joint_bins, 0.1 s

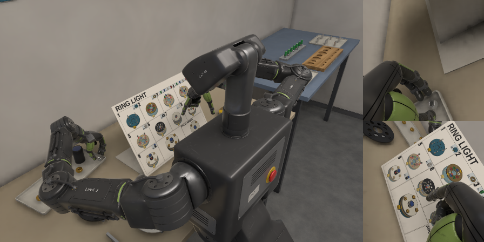R joints 89 85 -66 137 102 -68 10, 328 -230 1040, 0 2 -100, 71 71 1, 72, tips 15 -12 123, 15 105 124, 7 44 75, -10 40 66, -21 39 60. L joints 72 25 -68 61 94 -67 -46, 596 89 878, 0 0 -100, -27 96 0, 21, tips 15 -29 124, 24 -65 126, 6 -65 125, -10 -40 66, -21 -39 60. Torso joints 385. Base. Camera -260 485 1614, 57 -60 -55, -74 -68 -2

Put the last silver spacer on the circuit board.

128 128 128 128 128 128 128 190 128 128 128 128 128 128 128 128 128 128 128 128 128 128 128 127 128 128 127 128 129 127 57 128 128 128 128 128 128 128 128 128 128 128 128 128 128 128 128 128 128 128
